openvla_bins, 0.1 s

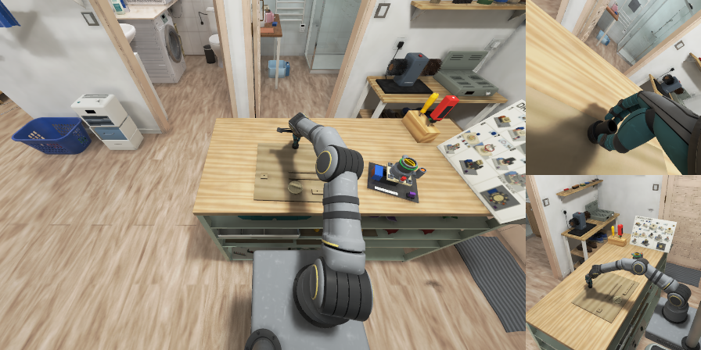R 166 -166 914, 0 60 80, 38 -74 56, 22, tips 13 22 104, 20 56 106, 5 57 105. Base. Head 0 53. Camera 674, 0 -60 -80

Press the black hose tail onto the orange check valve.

128 127 127 128 128 128 42 128 129 128 128 127 128 128 127 128 128 128 128 128 128
